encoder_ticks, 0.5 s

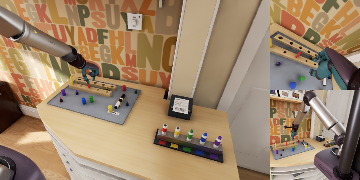R joints -28 48 -23 87 1 14 28, 674 97 142, 0 -1 -100, 98 -20 0, 17, tips 15 24 124, 15 70 126, 7 43 74, -10 41 66, -22 39 59. Torso joints 705. Base. Camera 18 -400 643, 76 26 -59, 32 -95 0
1734,2592,1784,3037,2055,2205,2361,17,15,24,124,15,70,126,7,43,74,-10,41,66,-22,39,59,705,0,0,2048

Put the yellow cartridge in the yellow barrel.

1693,2679,1858,2841,2024,2291,2347,17,15,24,124,15,70,125,7,43,74,-10,41,66,-22,39,59,706,0,0,2048
